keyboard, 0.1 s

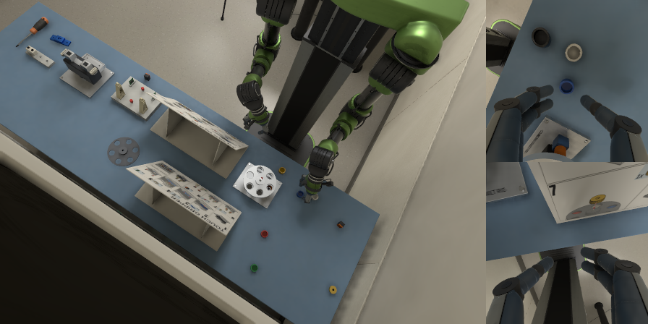R 190 1237 612, 0 100 0, -79 0 61, 41, tips 0 -29 146, 12 29 146, -12 29 146. L 405 1263 336, 0 100 0, -6 0 -100, 40, tips 0 29 145, 12 -28 147, -12 -28 146. Base. Camera 1328, 10 93 34, 99 -11 0

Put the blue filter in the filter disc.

L> thumb 0 3 0 index 0 -2 0 middle 0 -2 0
